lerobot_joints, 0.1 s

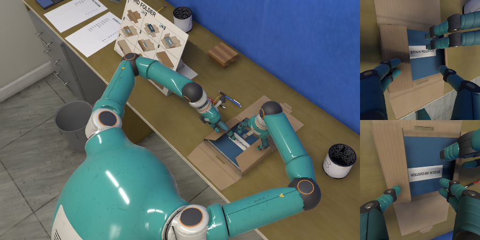R joints 115 55 -74 95 100 -76 -26, 541 -41 71, -1 27 -96, -1 96 27, 79, tips 0 -49 145, 12 48 147, -12 48 147. L joints 97 65 -57 127 -106 67 -9, 483 39 83, 29 -45 -84, -13 -89 43, 79, tips 0 49 145, 12 -47 146, -12 -48 147. Torso joints 329. Base. Camera -125 -554 1302, 34 50 -80, 77 -63 -7
{"right_j1.pos": 114.6, "right_j2.pos": 54.7, "right_j3.pos": -73.8, "right_j4.pos": 94.8, "right_j5.pos": 100.1, "right_j6.pos": -75.5, "right_j7.pos": -26.0, "right_grip.pos": 63, "right_thumb_x.pos": 0.0, "right_thumb_y.pos": -48.7, "right_thumb_z.pos": 145.5, "right_index_x.pos": 11.5, "right_index_y.pos": 47.8, "right_index_z.pos": 146.7, "right_middle_x.pos": -11.5, "right_middle_y.pos": 48.0, "right_middle_z.pos": 146.9, "left_j1.pos": 97.3, "left_j2.pos": 65.1, "left_j3.pos": -57.3, "left_j4.pos": 126.6, "left_j5.pos": -105.6, "left_j6.pos": 67.3, "left_j7.pos": -8.6, "left_grip.pos": 63, "left_thumb_x.pos": 0.0, "left_thumb_y.pos": 48.6, "left_thumb_z.pos": 145.4, "left_index_x.pos": 11.5, "left_index_y.pos": -47.5, "left_index_z.pos": 146.4, "left_middle_x.pos": -11.5, "left_middle_y.pos": -48.4, "left_middle_z.pos": 146.9, "t1.pos": 329.5, "forward.pos": 0.0, "left.pos": 0.0, "turn_left.pos": 0.0}

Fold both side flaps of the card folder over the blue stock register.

{"right_j1.pos": 114.3, "right_j2.pos": 53.7, "right_j3.pos": -74.2, "right_j4.pos": 94.1, "right_j5.pos": 99.4, "right_j6.pos": -75.3, "right_j7.pos": -25.8, "right_grip.pos": 63, "right_thumb_x.pos": 0.0, "right_thumb_y.pos": -47.6, "right_thumb_z.pos": 145.1, "right_index_x.pos": 11.5, "right_index_y.pos": 48.0, "right_index_z.pos": 146.8, "right_middle_x.pos": -11.5, "right_middle_y.pos": 47.9, "right_middle_z.pos": 147.0, "left_j1.pos": 95.1, "left_j2.pos": 65.9, "left_j3.pos": -57.8, "left_j4.pos": 129.4, "left_j5.pos": -111.4, "left_j6.pos": 64.3, "left_j7.pos": -7.0, "left_grip.pos": 62, "left_thumb_x.pos": 0.0, "left_thumb_y.pos": 48.5, "left_thumb_z.pos": 145.1, "left_index_x.pos": 11.5, "left_index_y.pos": -47.2, "left_index_z.pos": 146.7, "left_middle_x.pos": -11.5, "left_middle_y.pos": -46.5, "left_middle_z.pos": 147.1, "t1.pos": 329.9, "forward.pos": 0.0, "left.pos": 0.0, "turn_left.pos": 0.0}
